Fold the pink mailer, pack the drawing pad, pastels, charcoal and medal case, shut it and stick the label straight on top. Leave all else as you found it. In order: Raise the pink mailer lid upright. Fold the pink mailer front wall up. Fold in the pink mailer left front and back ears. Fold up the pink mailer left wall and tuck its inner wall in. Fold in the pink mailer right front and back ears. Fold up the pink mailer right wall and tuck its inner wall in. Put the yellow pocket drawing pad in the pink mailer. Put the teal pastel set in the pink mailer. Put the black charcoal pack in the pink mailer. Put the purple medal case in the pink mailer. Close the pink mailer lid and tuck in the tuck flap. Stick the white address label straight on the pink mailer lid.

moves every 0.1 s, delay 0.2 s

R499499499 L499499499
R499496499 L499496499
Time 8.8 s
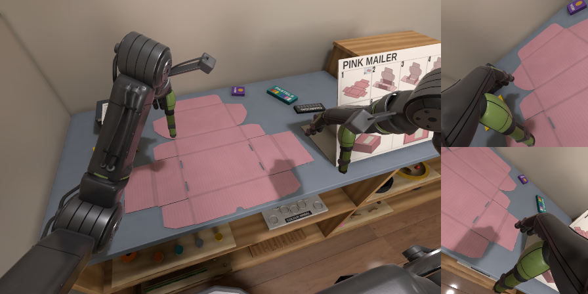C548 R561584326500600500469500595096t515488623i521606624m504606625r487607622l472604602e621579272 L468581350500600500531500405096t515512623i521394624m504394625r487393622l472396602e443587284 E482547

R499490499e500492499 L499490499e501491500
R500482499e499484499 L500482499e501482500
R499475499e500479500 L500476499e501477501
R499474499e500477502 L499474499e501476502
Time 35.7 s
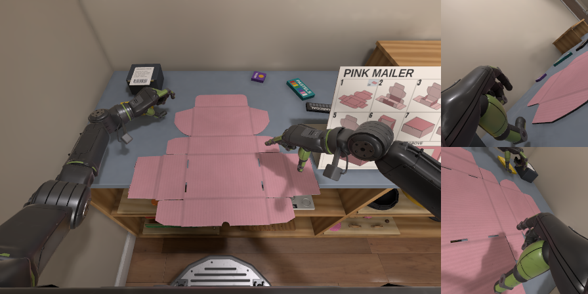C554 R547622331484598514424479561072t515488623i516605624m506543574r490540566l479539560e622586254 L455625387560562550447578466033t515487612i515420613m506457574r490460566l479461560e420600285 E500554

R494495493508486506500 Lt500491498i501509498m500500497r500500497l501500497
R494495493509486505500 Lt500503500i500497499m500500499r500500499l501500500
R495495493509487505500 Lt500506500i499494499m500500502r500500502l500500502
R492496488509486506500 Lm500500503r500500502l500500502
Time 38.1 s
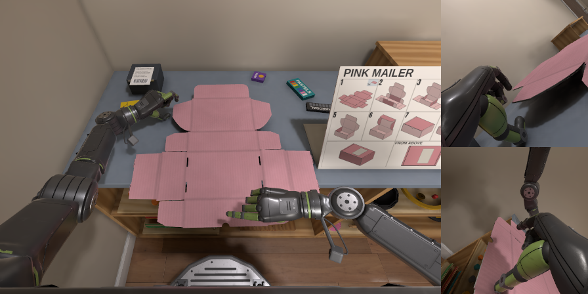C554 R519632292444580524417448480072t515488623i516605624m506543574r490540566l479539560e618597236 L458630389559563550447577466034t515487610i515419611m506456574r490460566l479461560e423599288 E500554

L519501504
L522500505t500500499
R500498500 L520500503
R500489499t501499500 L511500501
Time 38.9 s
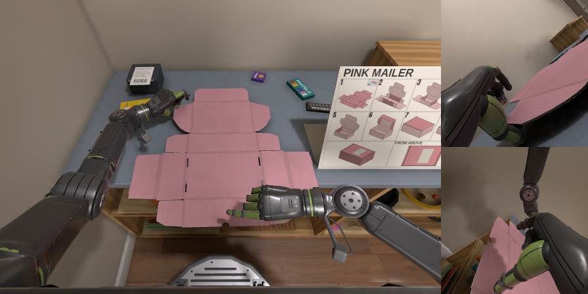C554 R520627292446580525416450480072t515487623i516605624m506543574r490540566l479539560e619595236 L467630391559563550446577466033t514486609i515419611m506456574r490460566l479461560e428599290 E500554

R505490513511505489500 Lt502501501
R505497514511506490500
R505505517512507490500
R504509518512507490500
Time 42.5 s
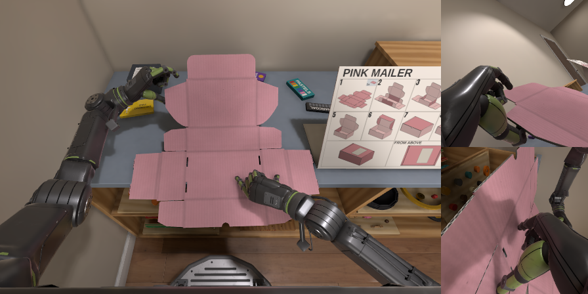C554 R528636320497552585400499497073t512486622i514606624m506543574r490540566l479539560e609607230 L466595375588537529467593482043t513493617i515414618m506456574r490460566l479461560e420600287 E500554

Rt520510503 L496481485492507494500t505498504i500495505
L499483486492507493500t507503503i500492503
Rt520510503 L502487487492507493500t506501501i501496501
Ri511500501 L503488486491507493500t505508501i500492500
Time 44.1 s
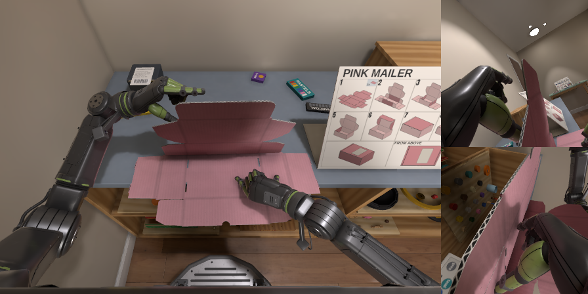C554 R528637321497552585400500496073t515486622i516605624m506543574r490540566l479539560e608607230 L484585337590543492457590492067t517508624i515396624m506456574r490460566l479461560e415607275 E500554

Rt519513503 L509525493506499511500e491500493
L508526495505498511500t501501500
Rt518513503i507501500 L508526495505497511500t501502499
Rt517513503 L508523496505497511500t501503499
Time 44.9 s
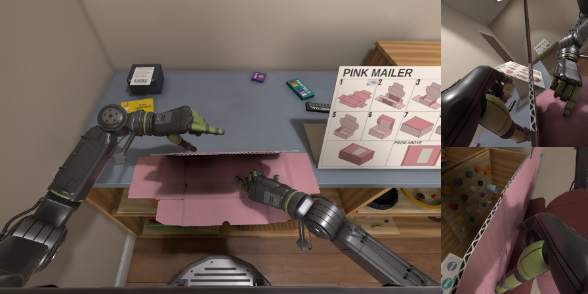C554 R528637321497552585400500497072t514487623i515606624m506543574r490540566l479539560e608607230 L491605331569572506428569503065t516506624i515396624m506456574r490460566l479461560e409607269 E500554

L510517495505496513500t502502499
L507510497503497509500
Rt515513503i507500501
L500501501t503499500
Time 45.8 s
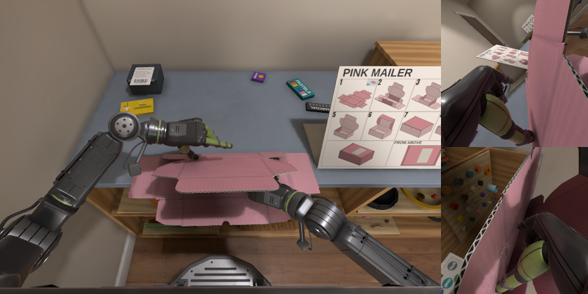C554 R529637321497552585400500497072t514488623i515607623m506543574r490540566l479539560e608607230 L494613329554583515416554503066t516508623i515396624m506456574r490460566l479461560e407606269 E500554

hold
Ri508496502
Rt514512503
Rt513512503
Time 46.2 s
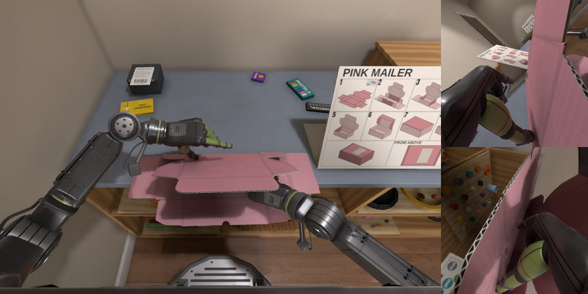C554 R529637321497552585400500497072t514488623i515607623m506543574r490540566l479539560e608607230 L494613329554583515416554503066t516507623i515396624m506456574r490460566l479461560e407606269 E500554

Ri508496502
Ri508495502
hold
Rt513513503
Rt512513504
Ri508494503
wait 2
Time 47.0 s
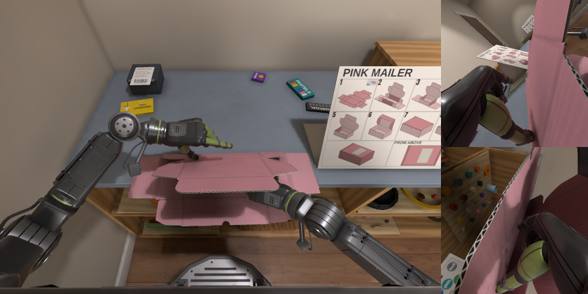C554 R528637320497552585400499497072t513488623i515607623m506543574r490540566l479539560e608607230 L494613329554583515416554503066t516507623i515396624m506456574r490460566l479461560e407606269 E500554

Rt513512503i508494502
hold
Rt514512503
hold
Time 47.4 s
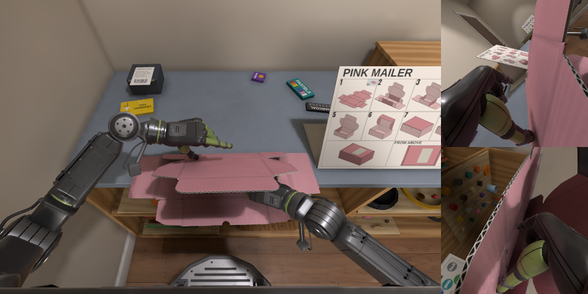C554 R528637320497552585400499497072t513488623i515606623m506543574r490540566l479539560e608607230 L494613329554583515416554503066t516507623i515396624m506456574r490460566l479461560e407606269 E500554

Ri508493503
Ri508491503
Ri508490503
Ri508488504 L499499503499500497500
Rt513513503i508487504 L495492509495502491500
Ri508486504 L490487515492504487500
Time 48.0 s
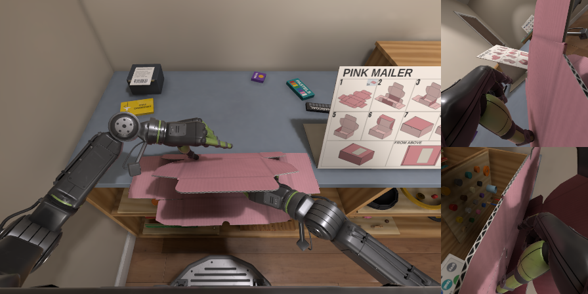C554 R528637320496552585400499496072t513488623i515606623m506543574r490540566l479539560e608607230 L494613329554583514416554503066t516507623i515396624m506456574r490460566l479461560e407606269 E500554

Ri508486504 L489485519491504485500
L489486520491503485500
Rt513512503 L491490523490501486500t501501500
Rt512511503 L492495527489500487500
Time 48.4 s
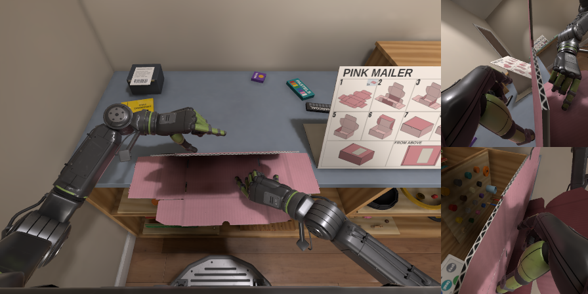C554 R528637320496552585400499496072t513488623i515605624m506543574r490540566l479539560e609607231 L491607335570571502429570500065t518507623i515396624m506456574r490460566l479461560e410607271 E500554

Rt512510503i508486504 L493497529488499487500
L494498529488499489500
Rt512510503 L496503529488499492500
L497508530487498494500t498502501
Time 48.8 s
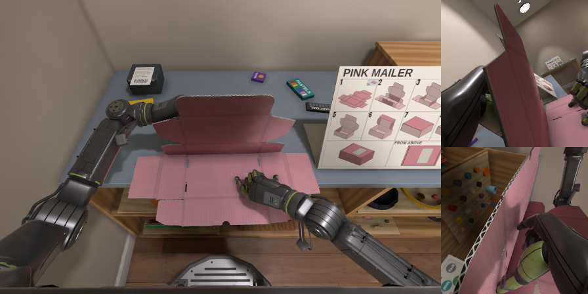C554 R528637320496552585400498496072t513487623i515604624m506543574r490540566l479539560e609607231 L488604345583555492445582487066t518507623i515396624m506456574r490460566l479461560e418606278 E500554

Rt512510503 L497511531486498495500t497503501
Rt511510503 L491508527488498496500t497504500
L475501516493497497500
Rt511509503 L460495505498496497500
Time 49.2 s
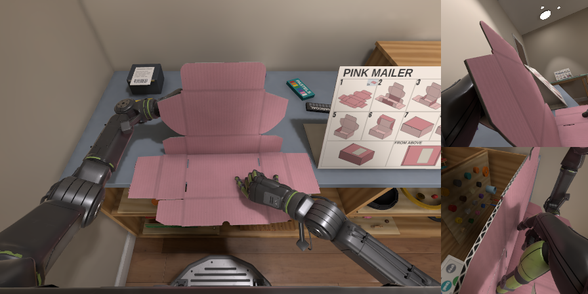C554 R528637320496552585400498496072t513487623i515604624m506543574r490540566l479539560e609606230 L486607358588544483453583470069t516510624i515396624m506456574r490460566l479461560e426601288 E500554

L454492501500496497500e477496494
L454492499501496497500e476495493
L454494495505495497500
L454495490508494497500
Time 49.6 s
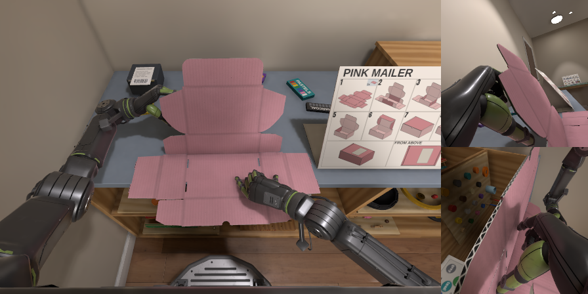C554 R528637320495552585400498496072t512487623i515604624m506543574r490540566l479539560e609607230 L469604360591539487459584465071t515512623i515396624m506456574r490460566l479461560e421598289 E500554

L453495488509495497500
R503509500 L459496485508495498500
R503497500 L477497476508494500500
R502487501496501497500 L494497465508495502500e479521452
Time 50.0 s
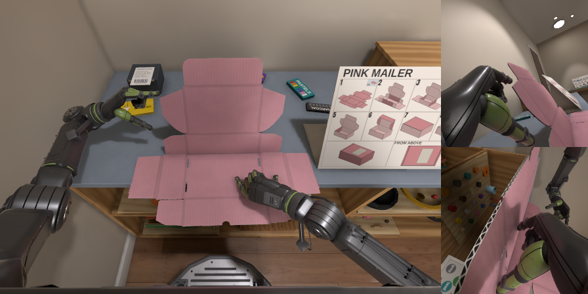C554 R528637320495553585400498496071t512487623i515604624m506543574r490540566l479539560e609606230 L449602356594535500466590472071t515512623i515396624m506456574r490460566l479461560e412598283 E500554

R501488503491500498500 L501496460507495502500e480518448
R499492505486500499500t499500500i499500500 L502496459507495502500
R497495506483500499500t494494498i495511497 L501497460507495502500
R496495506483500500500t493493498i494513497e495501530 L502499458507494502500
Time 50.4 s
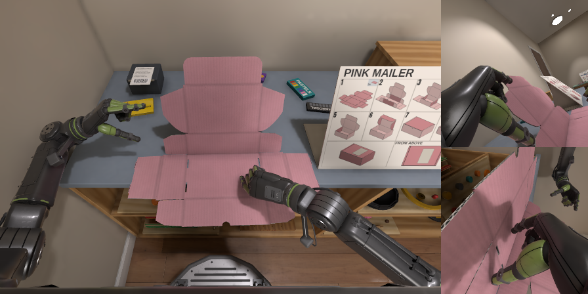C554 R528633321497561579400500496057t523496625i523592628m506543574r490540566l479539560e610606234 L445601340592538512465591479071t515512623i515396624m506456574r490460566l479461560e402605264 E500554

R497495506484500500500t495494498i495510497 L508503452505493501500
R498495506484500499500 L513505447504492499500
R498496506483500499500 L515506446503492499500e511505432
R498496507483500500500 L516507446503492499500e515499432
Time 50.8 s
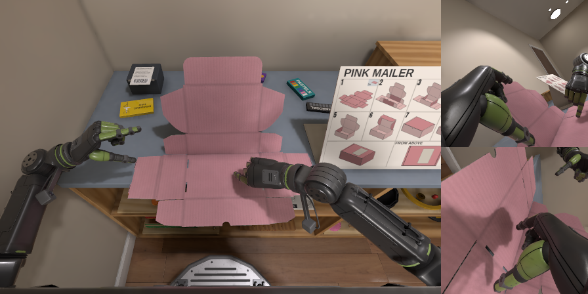C554 R527632323498579561400500497071t516488623i516605624m506543574r490540566l479539560e609605247 L447601321589539525464592484071t515512623i515396624m506456574r490460566l479461560e399610239 E500554

R497496507484500500500 L515507446503491499500e522496432
R497497507484500500500 L517509449503492499500e530495437
R498497507484500500500 L524516459503493497500e536497451
R498498507485500500500 L529522470502494496500
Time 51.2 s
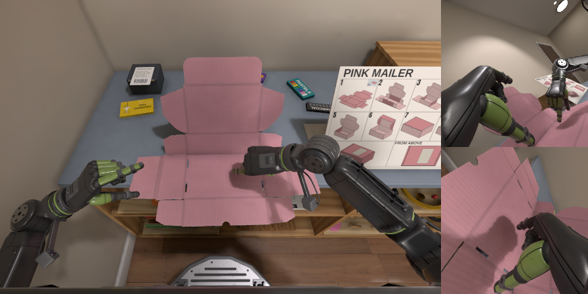C554 R526631325499592540400500496072t515488623i515606624m506543574r490540566l479539560e605604260 L454604298584536539467593484071t515512623i515396624m506456574r490460566l479461560e406610209 E500554

R498502507487500500500 L531525475502495496500
R498507507488500499500 L531525475502495496500
R498509506489500499500 L530524474502495496500e527491477
R498510505492500499500 L529524478502496496500e508489484
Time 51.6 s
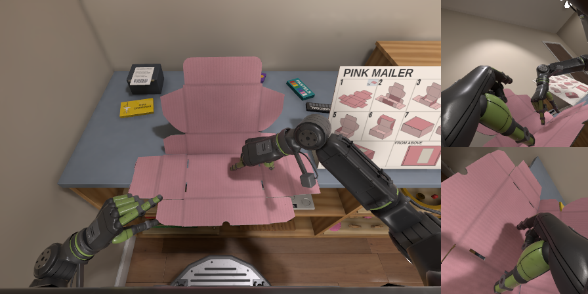C554 R525632327499598519400500496072t515488623i515606624m506543574r490540566l479539560e600603270 L466614285582530549474595485071t515512623i515396624m506456574r490460566l479461560e423609190 E500554

R498514503496501497500 L525523491501498498500e500498498
R499516501499501496500 L520522503e500507508
R500511501 L519522507e497510513
R501511500499500497500 L516519507e498508511
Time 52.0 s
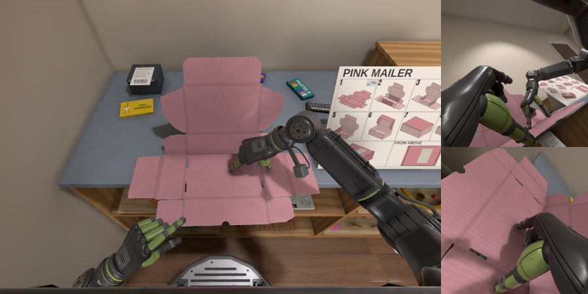C554 R524636328501600509400502497073t515487623i515607623m506543574r490540566l479539560e595604274 L478624278580525554479597486071t515512623i515396624m506456574r490460566l479461560e431607184 E500554

Ri501497501 L509510505e500505506
hold
L499500501
Rt501501500i502496501
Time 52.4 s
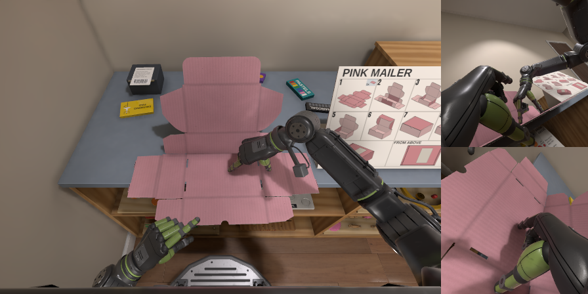C554 R523636329501600509400501497073t515487623i514608623m506543574r490540566l479539560e595604275 L484630281580525554479597486071t515512623i515396624m506456574r490460566l479461560e430610189 E500554

Ri502496502
Ri502495502
L499500503
hold
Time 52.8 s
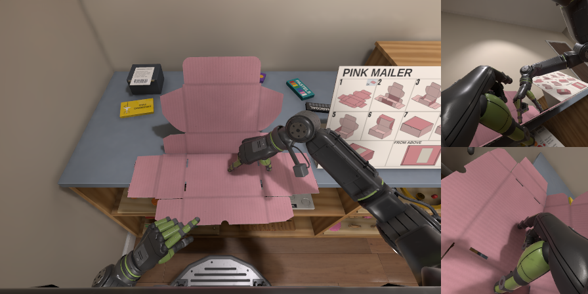C554 R523636329500600509400501497073t515487622i515608623m506543574r490540566l479539560e595604275 L484630281580526554479597486071t515512623i515396624m506456574r490460566l479461560e430610189 E500554

Ri501494502 L499501502
Rt500502500
Ri501493502
Rt501503500i502492502
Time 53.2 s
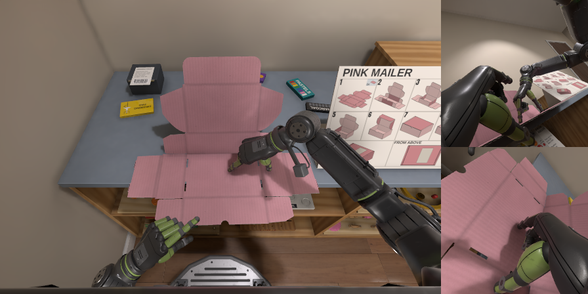C554 R523636329500600509400501497074t515487622i515607623m506543574r490540566l479539560e595604275 L483630281580526554479597486071t515512623i515396624m506456574r490460566l479461560e430610189 E500554

Rt501504501i502491503
Rt501506502i502489504
Ri502487504
Ri502485504
Rt501505501i502484504
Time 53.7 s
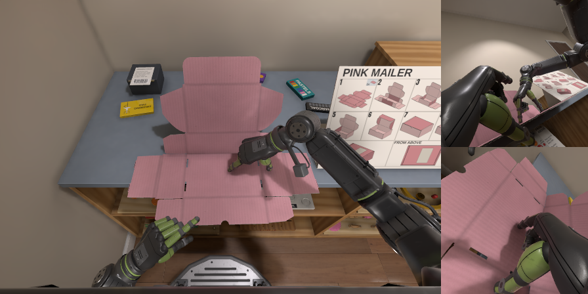C554 R523636329500600509400501497074t515487622i515607623m506543574r490540566l479539560e595604275 L483630281580526554479597486071t515512623i515396624m506456574r490460566l479461560e430610189 E500554

Rt500505501
hold
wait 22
L512500519
L523498534
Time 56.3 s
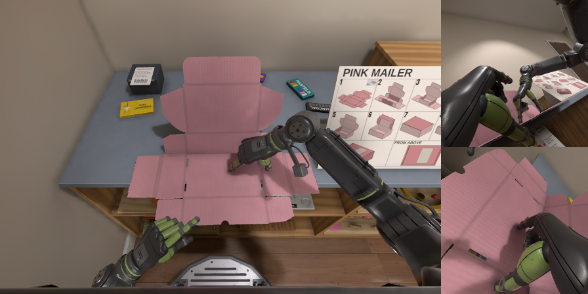C554 R523636329500600509400500497071t515489623i515606623m506543574r490540566l479539560e595604275 L483630281580526554479597486071t515512623i515396624m506456574r490460566l479461560e430610189 E500554

L517489528
L505479515499500501500
L500470509499500502500e487496499
L501466511499500502500e483497502
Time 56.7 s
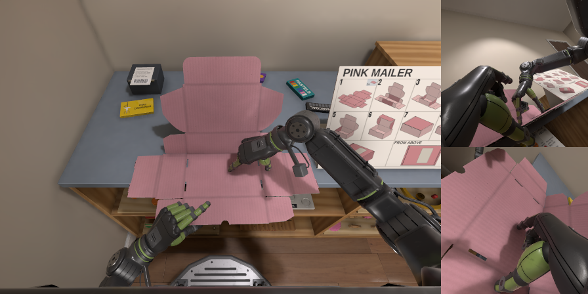C554 R523636329500600509400500497071t515489623i515606623m506543574r490540566l479539560e595604274 L490629290580525554479597486072t516513623i515396624m506456574r490460566l479461560e433615196 E500554

L502467518499500504500t497495501
L503470523499502505500t497494502
L504480523499504507500t497493502
L505489520500505510500
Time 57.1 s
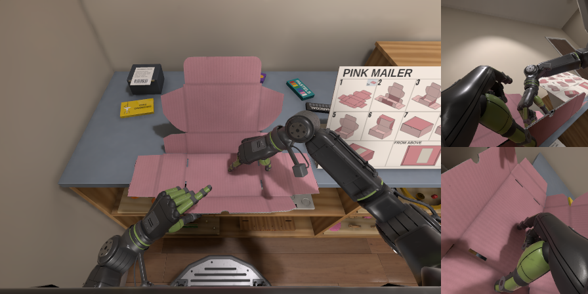C554 R523636329500600509400501497070t515489623i515605623m506543574r490540566l479539560e595604275 L490616295579530553475595484075t517516622i515396624m506456574r490460566l479461560e427615198 E500554

L505494518501505511500t496491503
L505495518501505510500
L505498518501504510500t494490503
L505502517501504510500t494490503e480495533
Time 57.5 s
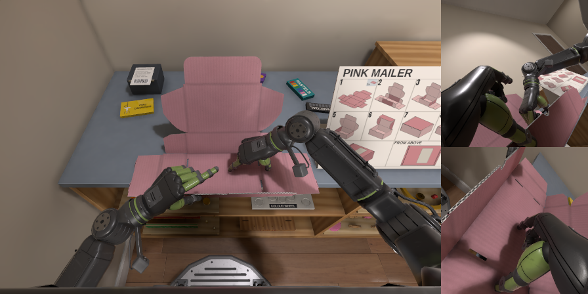C554 R523636329500600509400501497070t515489623i515605623m506543574r490540566l479539560e595604275 L492610304578541547461591485075t518516622i515396624m506456574r490460566l479461560e415616213 E500554

L504504516502504509500t494491502e483495532
L504506517502504510500t494492502e486495532
L506510519501503514500t493494501
Ri503486504 L507514520501503517500t493496501
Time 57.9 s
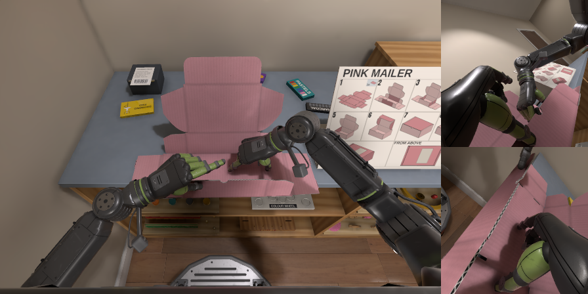C554 R523636329500600509400501497070t515489623i515605623m506543574r490540566l479539560e595604274 L494610310574552543448585489069t517511624i515396624m506456574r490460566l479461560e406615227 E500554

L506515517502503515500t493499500
L504513512502502511500t494501499
L502509507501501506500t495503499
Lt494504498
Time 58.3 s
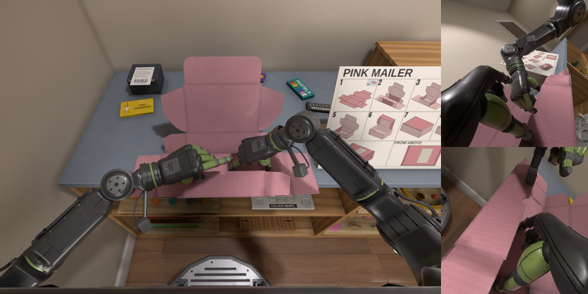C554 R523636329500600509400501497070t515489623i515605624m506543574r490540566l479539560e595604274 L496615316564566540431572493064t515506625i515396624m506456574r490460566l479461560e400611243 E500554

Lt493506497
Lt493508497
Lt493510496
Lt492511496
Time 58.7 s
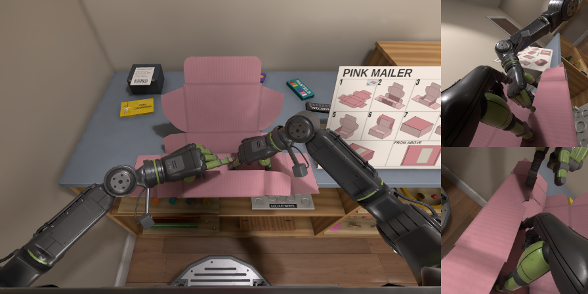C554 R523636329500600509400501497070t515489623i515605624m506543574r490540566l479539560e595604275 L497616317560569540427568493063t516505625i515396624m506456574r490460566l479461560e400610246 E500554

Lt492511496
Lt492512495
Lt492513495
Ri504486504 L499505503t492514494
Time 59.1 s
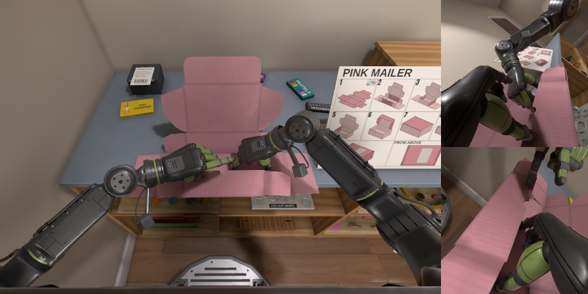C554 R523636329500600509400501497070t515489623i515605624m506543574r490540566l479539560e595604275 L497616317560569540427568493065t516507625i515396624m506456574r490460566l479461560e399610246 E500554

L497500500500500495500t492515494
L494495495500499490500
L493493491500498488500t494512495
L495493489499498488500t497507497
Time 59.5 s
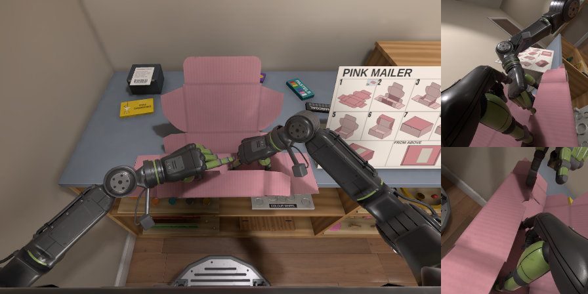C554 R523636329501600509400501497070t516490623i515606624m506543574r490540566l479539560e595604275 L497615317562567540429570493070t514511623i515396624m506456574r490460566l479461560e400610244 E500554

L495494488499498488500t500503499
L495495488499497488500t502503499
L496497487499497489500t502501500
Ri502486503 L496500486500496490500t502497501
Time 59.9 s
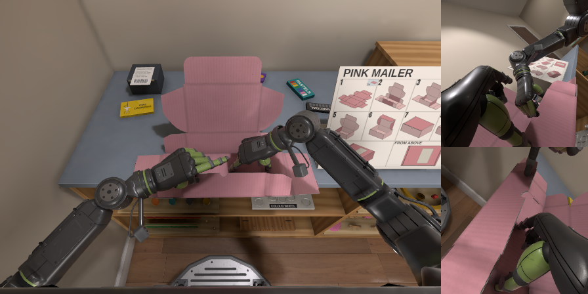C554 R523636329500600509400501497070t516489623i516605624m506543574r490540566l479539560e595604274 L494611312572555542443581490077t509519620i515396624m506456574r490460566l479461560e403613232 E500554

L496501486499496491500t502495502
L496501486499496490500t502495502
L495505483500495488500t502495502
L494509480499493487500t501496502
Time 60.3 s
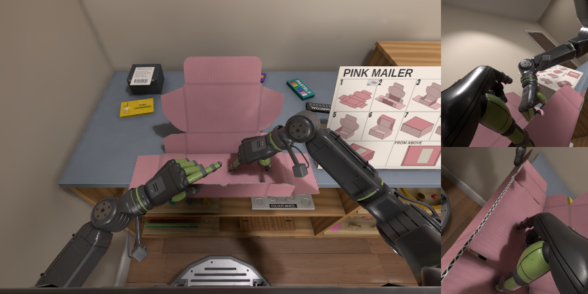C554 R523636329500600509400501497070t516489623i515605624m506543574r490540566l479539560e595604274 L492610305577544546457589486077t513518620i515396624m506456574r490460566l479461560e410615217 E500554

L496506487499495491500t501497501
hold
Ri503486504 L500501502500500500500
hold
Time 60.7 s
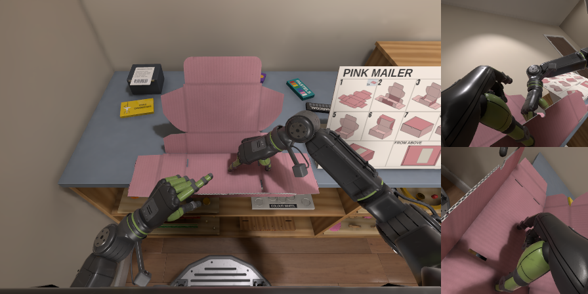C554 R523636329500600509400501497070t515490623i515605623m506543574r490540566l479539560e595604275 L490611298579532553474595483072t515513623i515396624m506456574r490460566l479461560e423615201 E500554

hold
hold
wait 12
Le514502496
Le525504494
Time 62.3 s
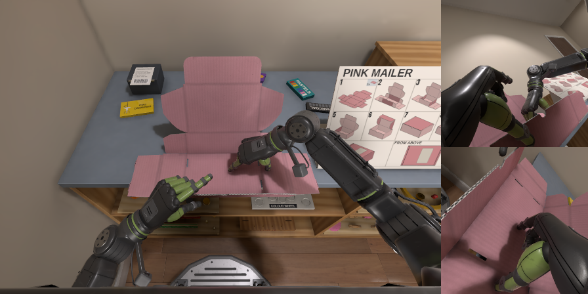C554 R523636329500600509400501497070t515490623i515605624m506543574r490540566l479539560e595604274 L490612298579531553474595483071t515512623i515396624m506456574r490460566l479461560e424615201 E500554

Le524504495
hold
hold
Rt500502500
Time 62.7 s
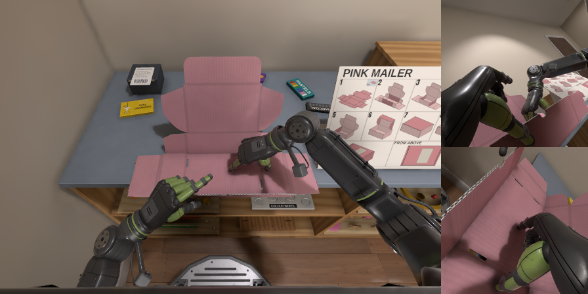C554 R523636329500600509400501497070t515490623i515605624m506543574r490540566l479539560e595604274 L490612298579531553474595483071t515512623i515396624m506456574r490460566l479461560e431617199 E500554

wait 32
Rt501502500
hold
hold
hold
hold
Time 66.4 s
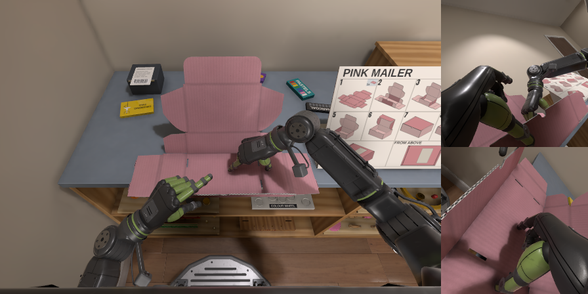C554 R523636329500600509400501497070t515490622i515605624m506543574r490540566l479539560e595604274 L490612298579531553474595483071t515512623i515396624m506456574r490460566l479461560e432617199 E500554

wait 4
R501498499501500497500 L489494497500495505500e489491488
R499485498502500498500 L477489492501490511500e482482476
R496474498503501500500t499499501 L473487489502489513500e484477471
R495470498504502502500t499497501i499507499 L473487492502488513500e487478475
R496473500503507504500t499497500i497512497 L473488510501488513500e481489494
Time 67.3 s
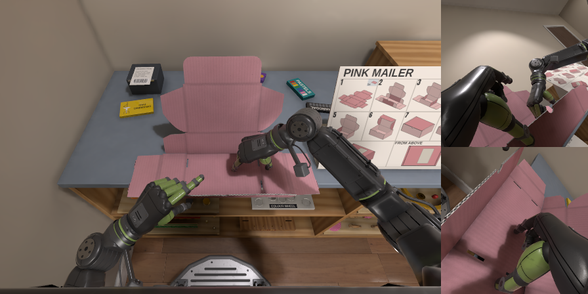C554 R523632328501599511400501497062t516491622i518592627m506543574r490540566l479539560e596603274 L483609295570539560465592481071t515512623i515396624m506456574r490460566l479461560e428613193 E500554

R496478501501512506500i498511497 L475489528500489513500e470500517
R496481501501513506500i499506498 L485494534496494510500e454500535
R498483501501513505500 L495499531492498507500e451498544
R498483502501513506500 L500502526489500507500e465500544
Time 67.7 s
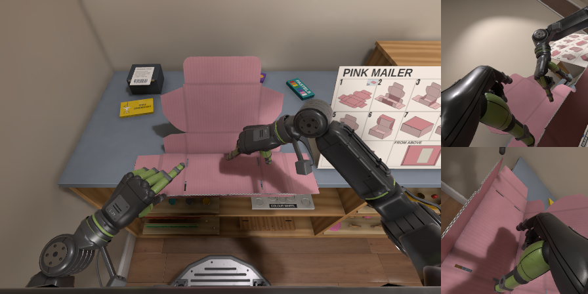C554 R520621328495599515401494510071t515488623i516604624m506543574r490540566l479539560e597602275 L472605302550551570451583474071t515512623i515396624m506456574r490460566l479461560e418608191 E500554

R498482500501514506500 L502503522487500507500e486508539
R499480499501515506500 L501503519487499507500e503514533
R499480499501515507500 L500504515486499508500
R499487496498515506500 L500505513486500508500
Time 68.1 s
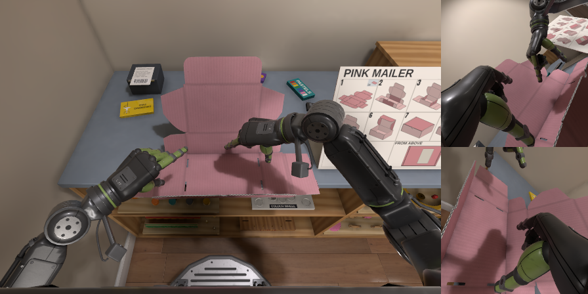C554 R520613328490598518406485531072t515488623i515606624m506543574r490540566l479539560e598603272 L471606313544567560443572461071t515512623i515396624m506456574r490460566l479461560e403609210 E500554

R499496491494515504500 L499505514486500507500
R498500489492514502500 L490509518485500507500
R498502488491514502500 L477515522484499507500
R498502488491515502500 L469518525483499506500
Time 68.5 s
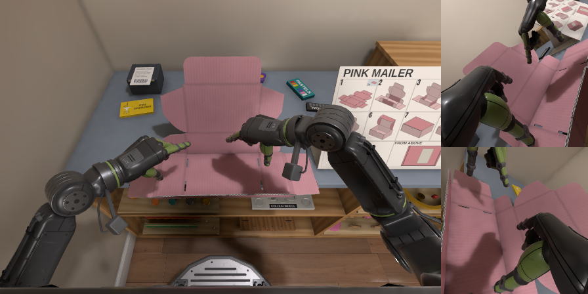C554 R519608325487598515417481552072t515488623i515606624m506543574r490540566l479539560e597606269 L470609319535583544436556447071t515512623i515396624m506456574r490460566l479461560e405614225 E500554

R498501487491515502500 L467518527483500506500e486488536
R497501488491514503500 L467518528483500506500
R497501489491514503500 L467518529483499506500
R497501489491515502500 L468518529483499506500
